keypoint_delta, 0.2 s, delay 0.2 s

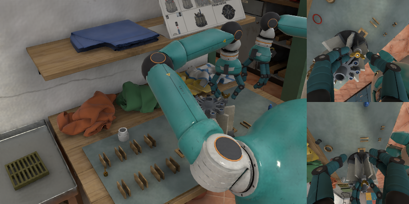R 356 560 1012, -22 97 -13, 51 0 -86, 53, tips 0 -36 145, 12 35 146, -12 35 146. L 235 554 915, 0 100 0, 91 0 -41, 40, tips 0 29 146, 12 -28 147, -12 -28 146. Base. Camera 753, -3 53 85, 100 6 0

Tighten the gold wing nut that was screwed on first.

R500500500498499504502499496t500500500i500501500m500501500 L500500500504501553497500447t500500500i500500500m500500500
